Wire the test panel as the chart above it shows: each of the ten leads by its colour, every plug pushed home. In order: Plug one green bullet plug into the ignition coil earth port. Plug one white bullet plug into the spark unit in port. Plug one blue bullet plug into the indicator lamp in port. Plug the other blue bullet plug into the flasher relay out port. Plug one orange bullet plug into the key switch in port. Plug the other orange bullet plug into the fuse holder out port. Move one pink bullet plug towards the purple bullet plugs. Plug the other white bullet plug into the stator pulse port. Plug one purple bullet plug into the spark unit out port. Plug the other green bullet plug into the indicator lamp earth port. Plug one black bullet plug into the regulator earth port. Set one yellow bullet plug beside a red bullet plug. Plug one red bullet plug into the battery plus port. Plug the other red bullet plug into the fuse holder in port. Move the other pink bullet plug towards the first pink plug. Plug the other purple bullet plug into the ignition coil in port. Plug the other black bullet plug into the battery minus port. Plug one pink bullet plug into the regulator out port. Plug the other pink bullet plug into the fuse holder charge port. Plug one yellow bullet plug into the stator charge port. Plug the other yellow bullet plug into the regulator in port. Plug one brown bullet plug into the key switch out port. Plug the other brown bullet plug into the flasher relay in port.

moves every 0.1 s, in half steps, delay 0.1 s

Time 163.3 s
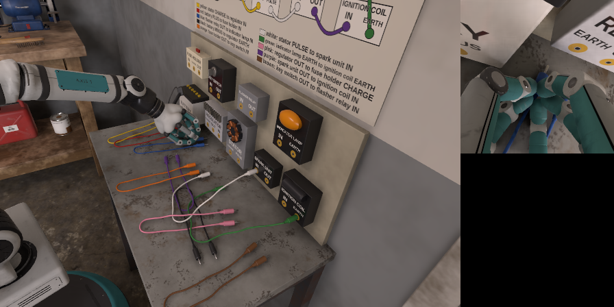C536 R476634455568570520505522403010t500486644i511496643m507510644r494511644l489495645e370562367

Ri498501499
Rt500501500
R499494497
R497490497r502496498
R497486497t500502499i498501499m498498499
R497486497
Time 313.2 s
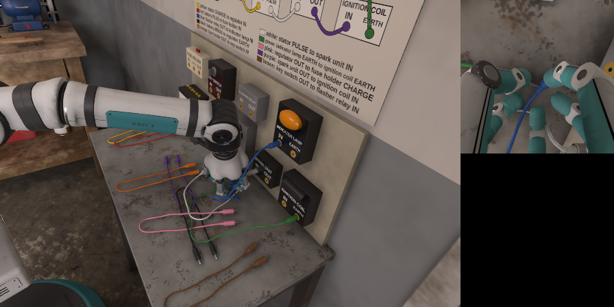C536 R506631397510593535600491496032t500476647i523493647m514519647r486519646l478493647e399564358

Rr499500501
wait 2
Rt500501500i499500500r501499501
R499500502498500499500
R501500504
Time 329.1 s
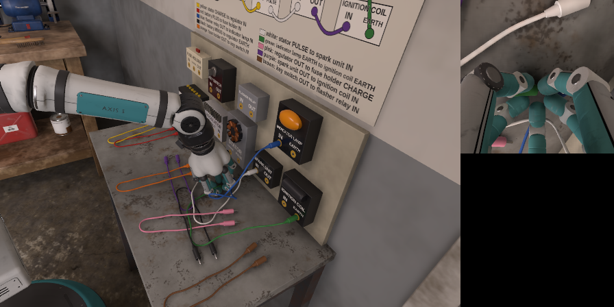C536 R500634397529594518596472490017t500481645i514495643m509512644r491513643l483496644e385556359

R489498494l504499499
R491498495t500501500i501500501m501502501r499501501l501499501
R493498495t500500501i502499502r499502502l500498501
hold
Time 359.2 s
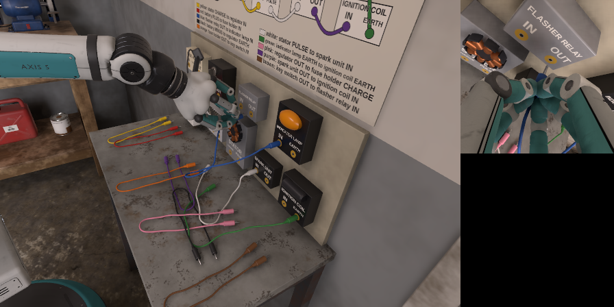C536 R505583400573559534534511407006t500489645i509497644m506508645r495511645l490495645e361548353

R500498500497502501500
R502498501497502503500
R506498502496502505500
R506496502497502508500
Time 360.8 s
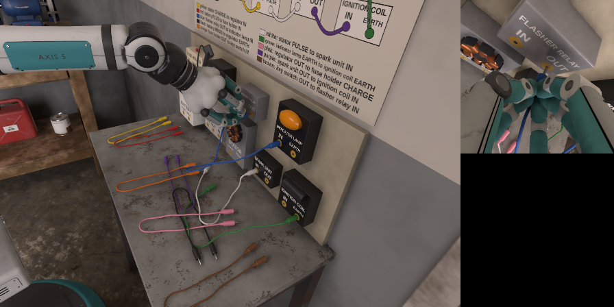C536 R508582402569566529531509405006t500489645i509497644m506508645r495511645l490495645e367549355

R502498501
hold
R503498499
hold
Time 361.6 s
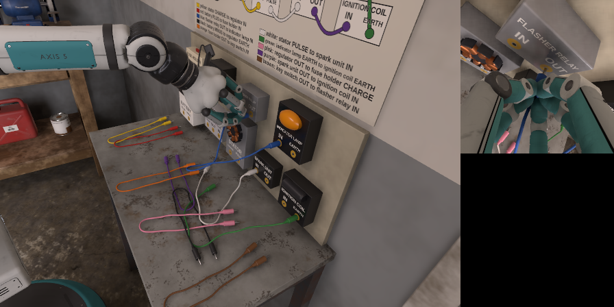C536 R508582402570566529531509405006t500489645i509497644m506508645r495511645l490495645e367549355

hold
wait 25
R500500500
R502500501
R504498501
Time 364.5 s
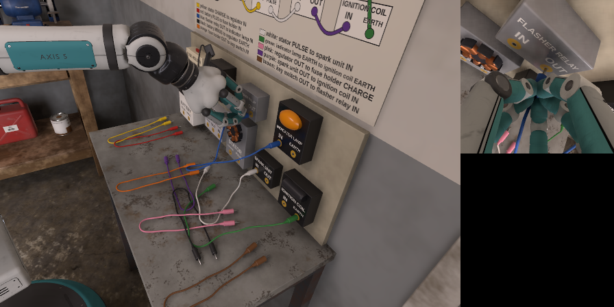C536 R508582402569566529531509405006t500489645i509497644m506508645r495511645l490495645e367549355

hold
R504500501
R504500501
R504498501
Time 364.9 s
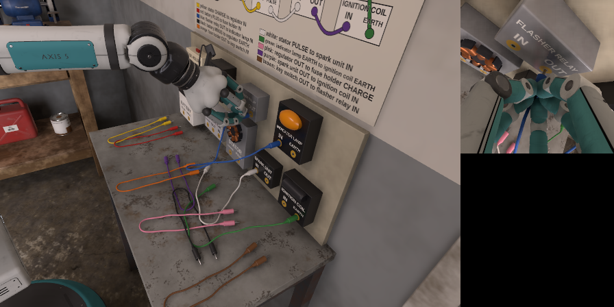C536 R509582402569566529531509405006t500489645i509497644m506508645r495511645l490495645e368550355

R506500502
R506500502
R506500502
hold
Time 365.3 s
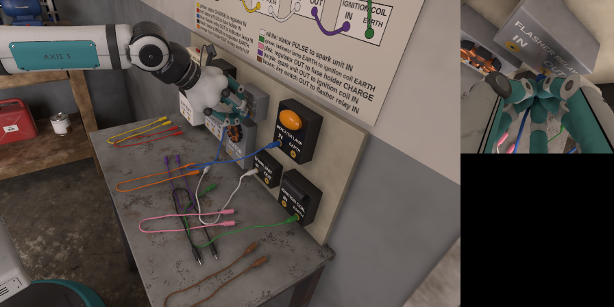C536 R509582402569566529531509405006t500489645i509497644m506508645r495511645l490495645e369550355

R500500500500500500500
hold
hold
hold
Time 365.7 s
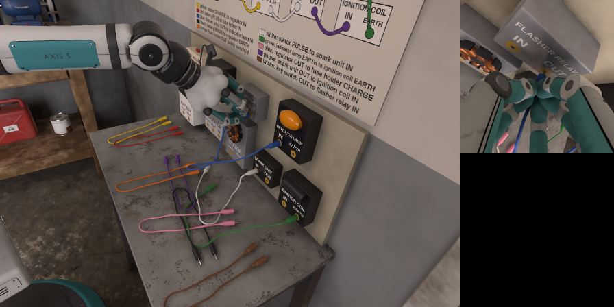C536 R509582402569566529531509405006t500489645i509497644m506508645r495511645l490495645e369550355

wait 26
R504500501
R506500502
R506500502
R508500503
R509500503
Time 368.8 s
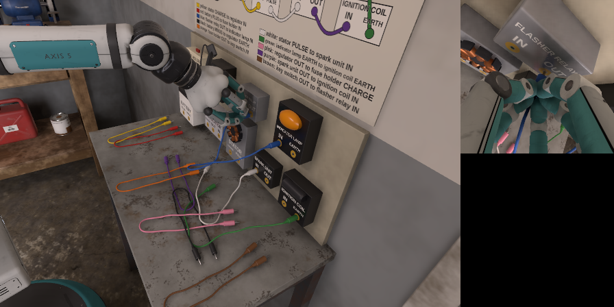C536 R509582403569566529531509405006t500489645i509497644m506508645r495511645l490495645e369550356

R511500506
R512500507
R512502507
R512502507
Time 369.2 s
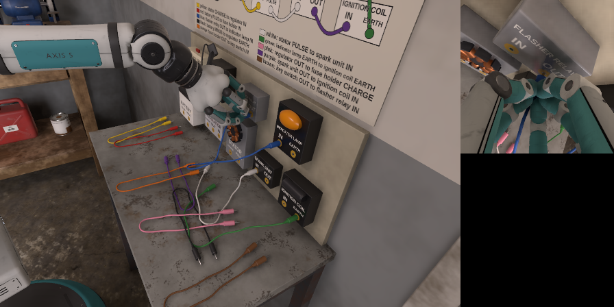C536 R510582403569567529531509405007t500489645i509497644m506508645r494511645l489495645e370550356

R514502507
R502502501500500500500
R502502501501500498500
hold
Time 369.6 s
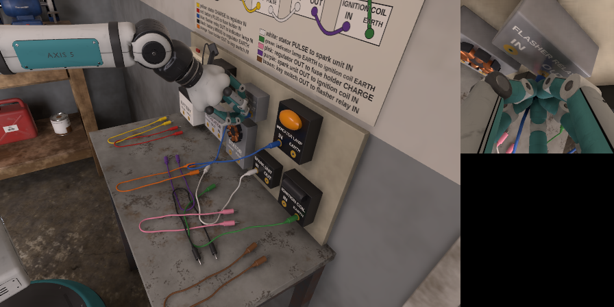C536 R510582403569567528530509405006t500489645i509497644m506508645r494511645l489495645e370550356

hold
hold
hold
hold
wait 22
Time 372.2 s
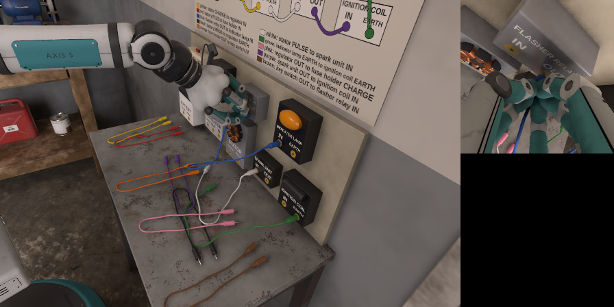C536 R510582403569567529531509405006t500489645i509497644m506508645r494511645l489495645e370550356

R504502499501498498500
R506502500
R508504503t500504499i495502498m497495497r503493497l506503497
Rt500503499i496502498m497496497r502494497l505503497
R509504503i496502498
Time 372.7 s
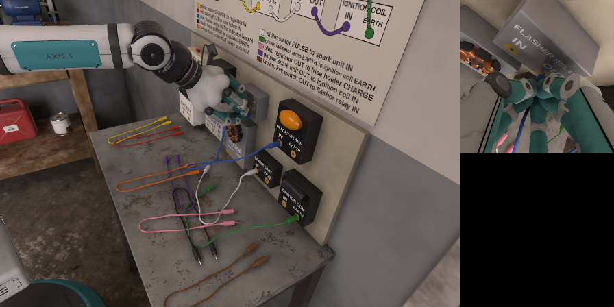C536 R510582403569566529531509405006t500489645i509497644m506508645r494511645l489495645e370550356

R511506504m497496497
R511506506t500504498i495502497m496495497r503493497l507504497
R512504507t500505497i494502496m496494496r504492496l508504496
R514506507t500506497i492503495m495493495r505491495l510504495
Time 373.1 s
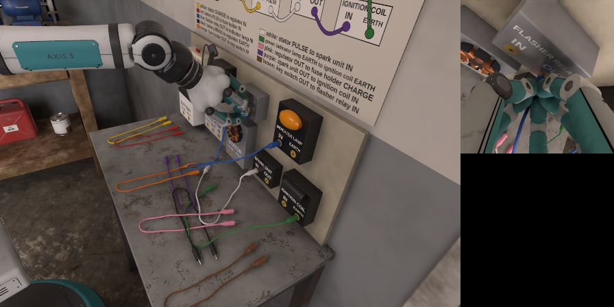C536 R510582403569566529531509405007t500489646i509497645m506508645r493512645l488495645e370550356

R514506507i492503495m495492495r506490494l511505494
R516506510t500506497i492503495r506489494
R516506510m495492495
Rl511505494
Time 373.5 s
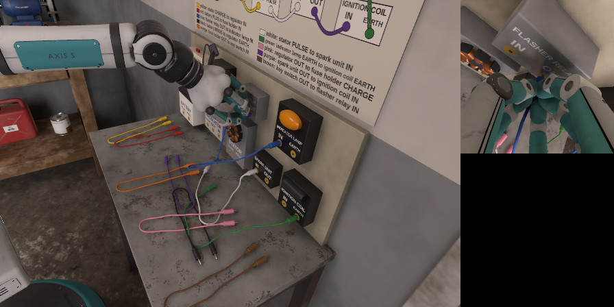C536 R510582403569567529531509405006t500490645i509497644m505508645r493512645l488495646e371550356

Rr506490495
Rt500504498i494502497m496494496r504491496l508504496
Rt500505497i493503496m496493495r505490495l510505495
Rt500503498i496501498m498496497r503493497l506504497
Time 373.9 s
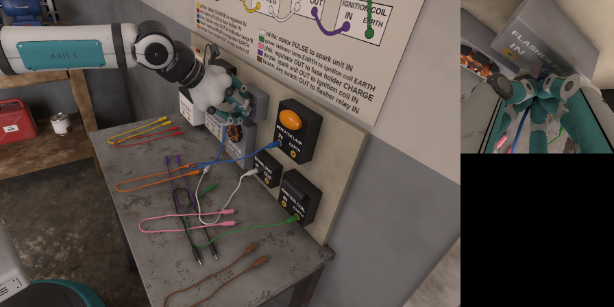C536 R511582404569566529531509405007t500489645i509497644m505508645r493512646l488495646e371550356

hold
R508504503
R504504499
R503504499i495502497m497495497l507504496
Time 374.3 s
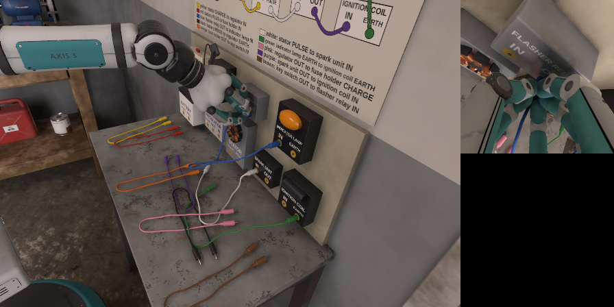C536 R511582404569566529531509405007t500489645i509497645m506509645r493512646l488495646e371550356

R499504497t500505497i494502496m496494496r504492495l508504495
R497504497i493503496m495493496r505491495l509505495
R495502496i494502497m496494496r504492496l508504496
Rt500503499i496502498m497496497r502494497l505503497
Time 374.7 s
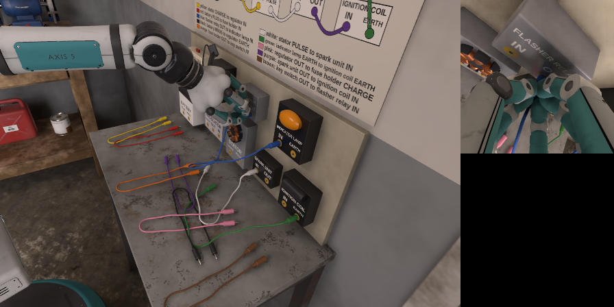C536 R510583403569566529531509406007t500489645i509497645m506508645r494511645l490495645e370550356

Rt500504498i495502497m496495496r502493496l506504496
Ri493503496m495494496r503492496l507504496
Rt500506497i492503495m494493495r504491495l508505495
Ri491503495m494492495r504490495l509505495
Rt500503497i495502496m496495496r502493496l505504496
R498500495t500500499i500501499m499500499r499497499l501502499
R494498494t500494501i507498502m504506501r495503501l494500501
R490496492t500497501i505499502m502504501r496501501l496501501
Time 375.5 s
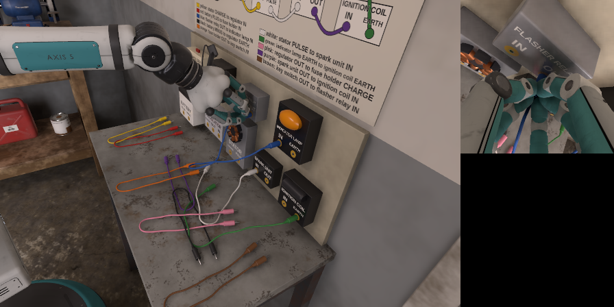C536 R510583403569566529532509406007t500488645i510496645m507508645r495511646l490494646e369550356

R487488489t500494501i506498501m503506501r495504501l493500501
R485480488t500498501i503499501m501502501r496502501l495500501
R483476488t500495500i505499500m503504500r496504500l494499500
R479478486t500499500i502500500m501501500r499501500l499500500
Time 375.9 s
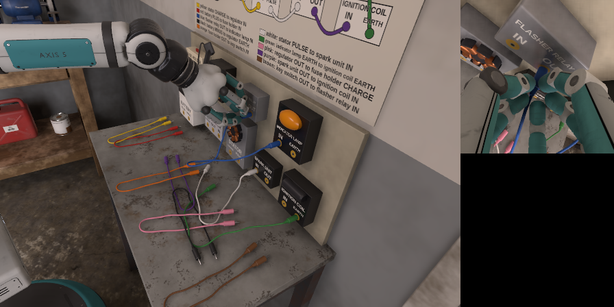C536 R508581401569566529531509406019t500482647i516495646m510514646r490514647l483494647e367549355

R468488495501502503500t500496500i504499500m503504500r498503500l497499500
R457500508t500499500i502499500m501502500r500501500l499500500
R454512522501502504500t500495500i505498500m503504500r498504500l496498500
R456522529502502507500t500493500i507498500m504506500r496506500l494498500
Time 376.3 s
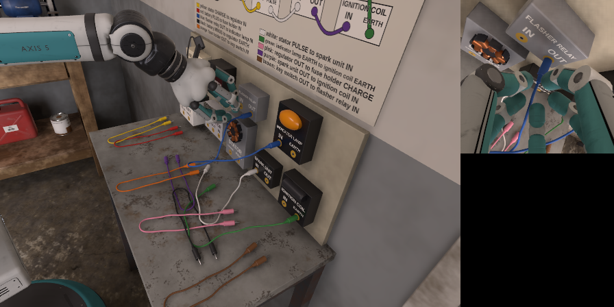C536 R501578401569566529531510405026t500479647i520494646m512517646r488517647l480494647e361548353

R459530526502502507500t500491500i509497500m506508500r494508500l491497500
R463534519502502507500
R467542514502502507500
R473548509502502507500
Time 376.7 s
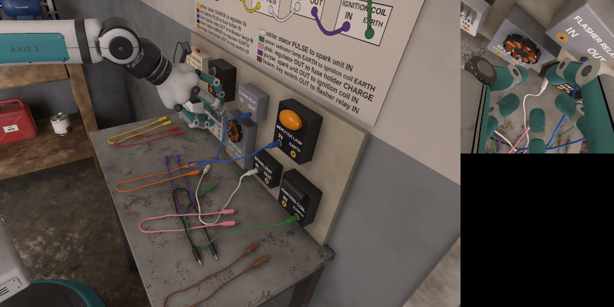C536 R492585407566569529528512405043t500470647i528491646m517524646r483524647l472491647e356547352

R474552508502502507500
R474554508502504507500
R475552506502504507500
R475550506502502507500
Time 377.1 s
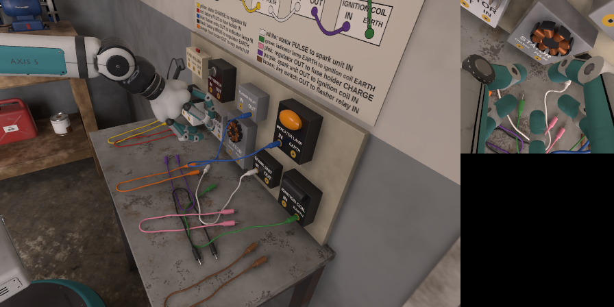C536 R486596409563572528525515404046t500470647i529490646m518525646r482525647l471490647e353547351

R477552505502502507500
R480554501502502507500
R483558500502502507500
R485558499502502507500
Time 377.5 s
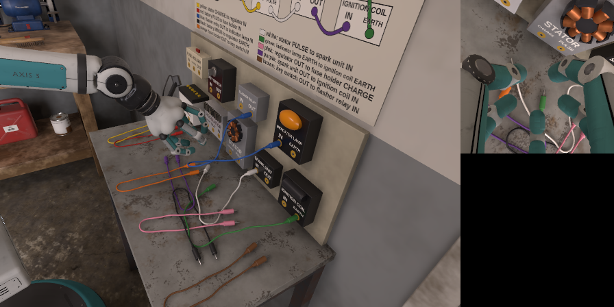C536 R481608410560575528523517404046t500470647i529490646m518525646r482525647l470490647e352547351

R487554500500502506500
R488548498501502504500
R490536498501502504500
R494524498
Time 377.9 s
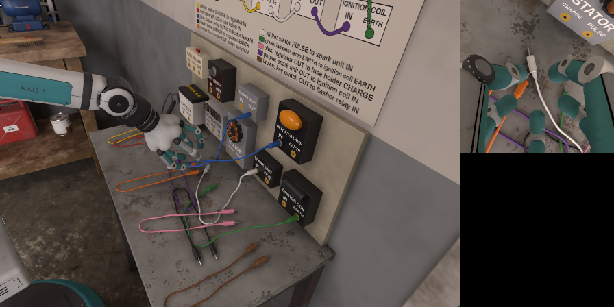C536 R478621410557577527520519404046t500470647i529490646m518525646r482525647l470490647e353547352

R496512499
R499502497502500501500
R499498497
hold
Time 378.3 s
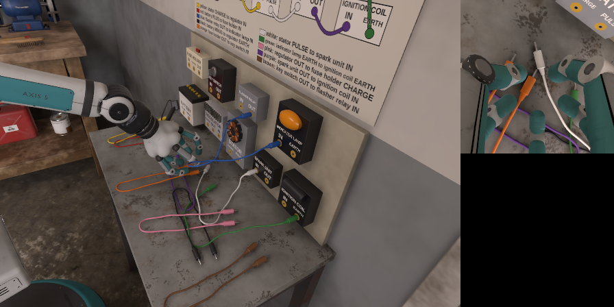C536 R477624410556578527520520404046t500470647i529490646m518525646r482525647l470490647e353547352

hold
Rt500501500i499500500r501499500l502500500
R500502500t500505500i496501500m498497500r503496500l505502500
R500508500499502502500i493502500m496494500
R500512500t500505500i496501500m494492500r503496500l505502500
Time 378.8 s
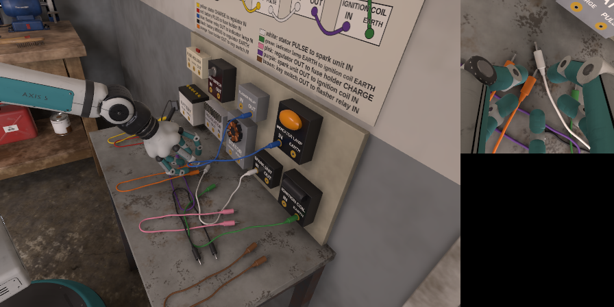C536 R477625410556578527519520404042t500472647i527491646m517524646r483523647l473491647e353547352

R500510500t500505500i496502500m497496500r503496500l505502500
R498510499t500504500i496502500m497496500r503496500l505501500
R499510497499502502500t500502499i496501499m498498499r502497498l504501498
R501510498t500501500i499500500m500500501r501499500l501500500
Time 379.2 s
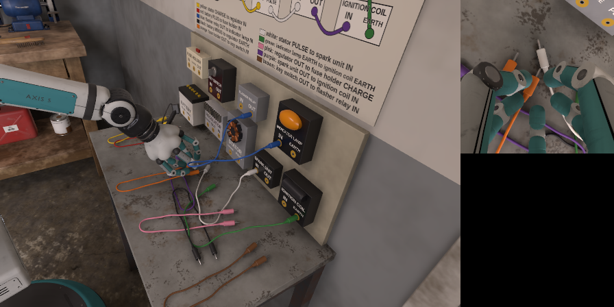C536 R477627410556579527518520404029t500478647i522493647m513518646r486519647l479493647e354547352

R503510499m501500500
R501510498t500503499i496501498m498496498r503497498l504501498
R501508498500502500500t500506497i491503496m494492495r506492495l510503495
R500508500t500501500i499500500m499500500r500499500l501500500
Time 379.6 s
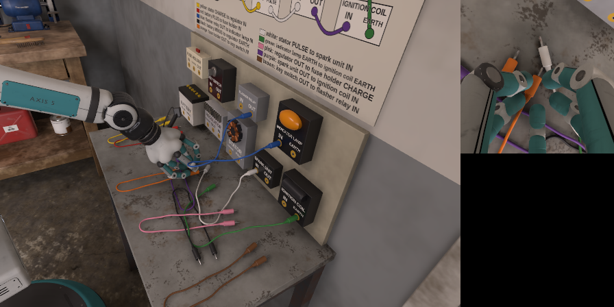C536 R478630410555579526517519403024t500480646i519494645m512516645r488517645l481494645e356547353

R500510500t500501500i498501500m499499500r501498500l502501500
R503510499t500497502i504499503m503504503r497504503l495498503
R501508498l496499502
R499506497
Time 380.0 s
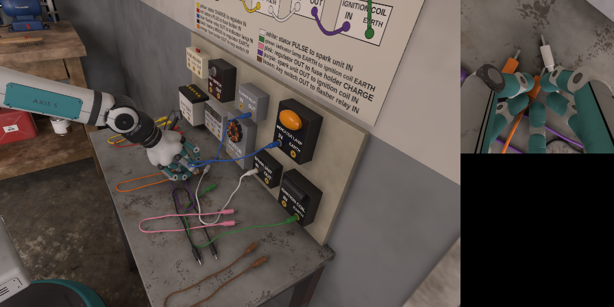C536 R478632411556579526517519403022t500481646i518494646m511515646r489515646l483494646e357547354

R499506497
R500506500
R500504500
R500506500
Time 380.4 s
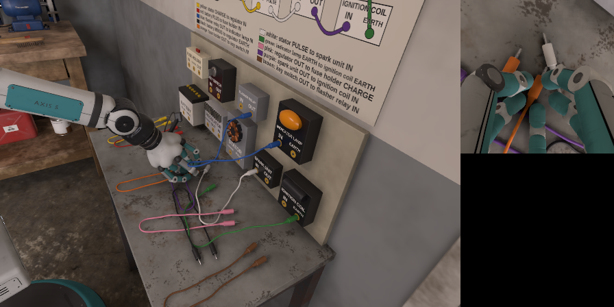C536 R478633411556579525517519403025t500480647i520494647m512517647r488517646l480494647e357548354

R501508498
R501508498r499500501
R500508500
R502510501r497501501l497500501
hold
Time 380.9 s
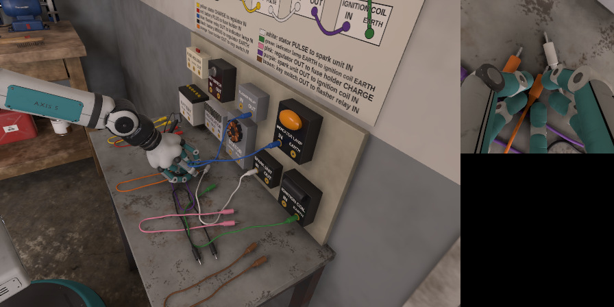C536 R478634410556579525517519403024t500479647i520494647m512517647r490516646l483493646e357548354

Rr495501502l495500502
Rr495502502
Rr494502503l494501502
Rt500502500i498501500m499499500r496501502l497501502
R500510500t500505500i495502500m497496500r500497501l501502501
R500512500t500505500i495502500l503502501
Rt500505500i494502500m497496500r500496501
Rt500505500i494501500m497495500r500496501l502503501
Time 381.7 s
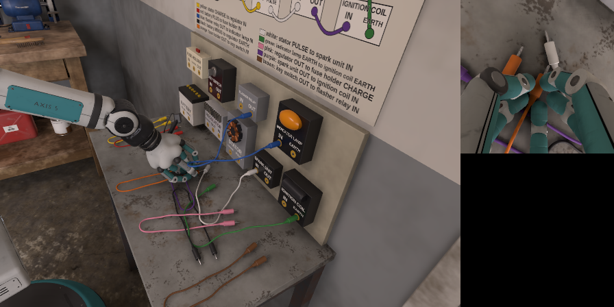C536 R477634410555579525517519403018t500483647i516495647m510514647r492514646l485493646e357548354

Rm497496500r500496501l502503501
Rt500502499i496501498m498497498r499498500l500502500
Rt500506497i491503495m495493495r502493497l505504497
Rt500502499i499500499m498499499r499497500l501503500
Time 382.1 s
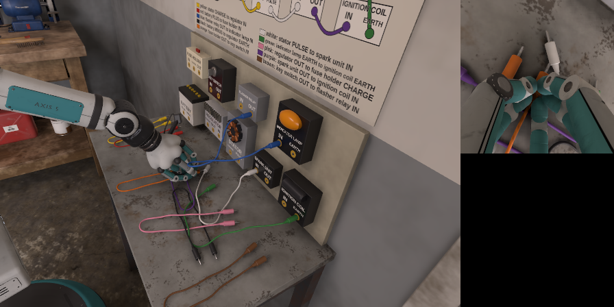C536 R478635410556579526517519403010t500487647i511496647m508510647r495512646l488494646e357548354

R503506499t500501500r498497501l501503501
Rl501504501
Rr497496501
Rr497496500l501505500
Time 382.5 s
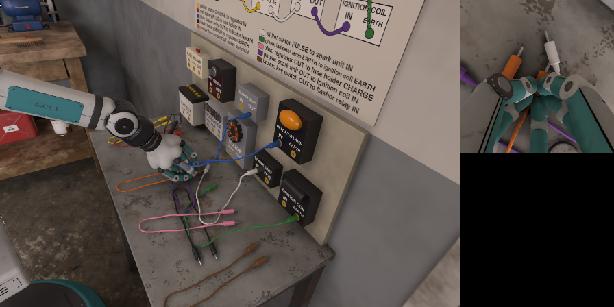C536 R478635410556579526517520403010t500487647i511496647m508510647r495511647l489494647e358548354

R503506499
R502504501r496496499
Rr496495499l500506499
R502502501
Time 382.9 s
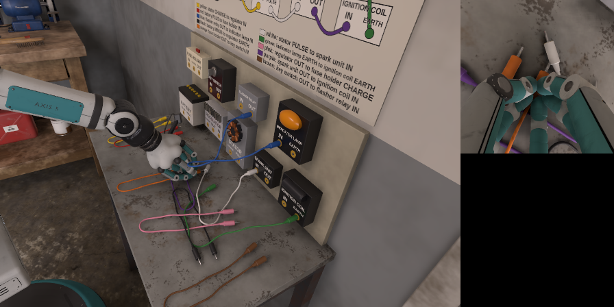C536 R478634411556579526517519403010t500487647i511496647m508510647r494511647l489495648e357548354

Rl501506499
R501500498r496494498l501507498
Rr496493498
R501498498l502507498
hold
R498498499r497492498
R498498499r498492497l504508497
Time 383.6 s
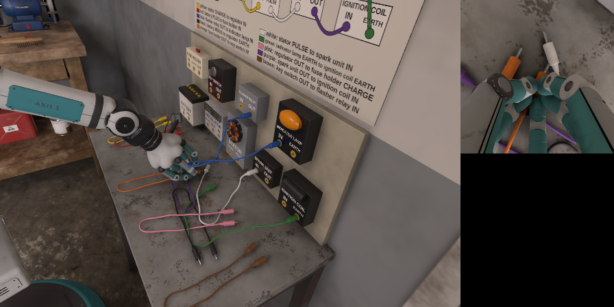C536 R478634411556579526517519403010t500487647i511496647m507510647r493511648l487495648e357548354

R499496497
R501494498r498491496l505508496
R501492498r499491496
R501492498r499490496
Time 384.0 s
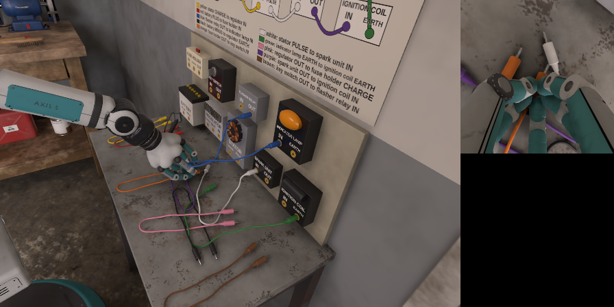C536 R478634411556579526517519403010t500487647i511496647m507510647r492511648l487495648e357548354

Rr499490496l506508496
hold
R498498499r499489496l506509495
hold
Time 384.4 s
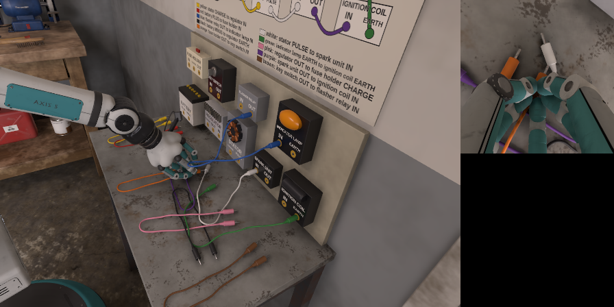C536 R478633410556579526517519403010t500488647i511496647m507510647r492511647l488495648e357548354

Rr500489495l507509495
Rr500488495l507509495
hold
R501502498r500488495
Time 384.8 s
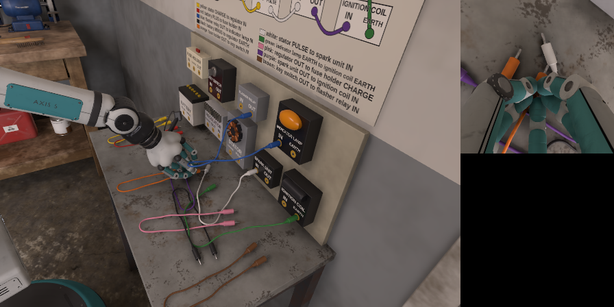C536 R478633411556579526517519403010t500488647i511496647m507510647r493511647l488495647e357547354

R501504498r500488494l507510494
R499504497r500487494l508510494
R499502497t500498500i502499500m501501500r498490494l505509494
Ri503499500m501502500l503509495
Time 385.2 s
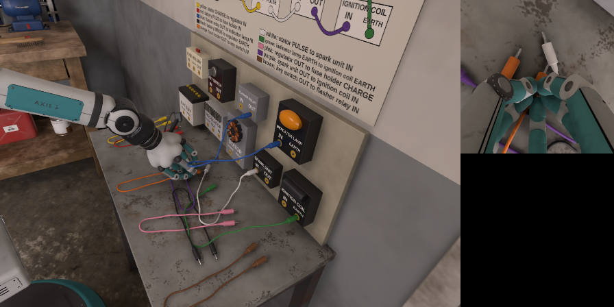C536 R478633410555579525517519403009t500488647i511496647m507510647r493510647l488495647e357548354

Rr497491495l503509495
Rl503509495
Rr497491496
hold
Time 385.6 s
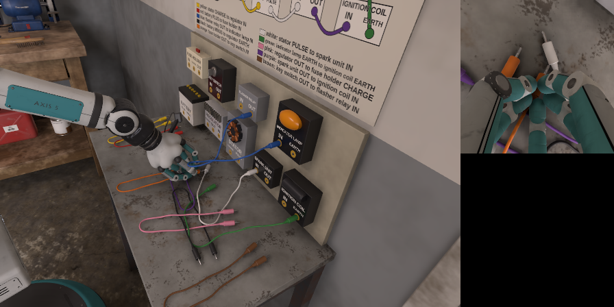C536 R478634410556579525517519403012t500486647i514495647m508512647r492511646l487495646e357548354

Rt500503500i497501500m498497500r500496500l502504500
Rr501497501l502502501
Rt500501499i499501499m500499499r500499500l501501500
Rt500501500i498501500m499499500r501498500l503502500
